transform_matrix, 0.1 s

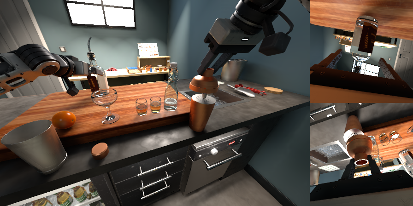R 417 -241 235, 56 6 -83, -11 99 0, 37. L 664 190 187, 92 -13 -37, 14 99 0, 110. Head -11 29. Camera 129 -18 295, 86 -17 -48, -20 -98 0
right matrix: -0.823 -0.107 0.559 0.417 -0.088 0.994 0.060 -0.241 -0.562 0.000 -0.827 0.235; gripper: 0.037
left matrix: -0.365 0.141 0.920 0.664 0.048 0.990 -0.133 0.190 -0.930 -0.004 -0.368 0.187; gripper: 0.110
head: -0.199 0.498

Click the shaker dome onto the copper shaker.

right matrix: -0.819 -0.098 0.565 0.418 -0.082 0.995 0.054 -0.254 -0.568 -0.002 -0.823 0.210; gripper: 0.029
left matrix: -0.365 0.141 0.920 0.664 0.048 0.990 -0.132 0.190 -0.930 -0.004 -0.368 0.187
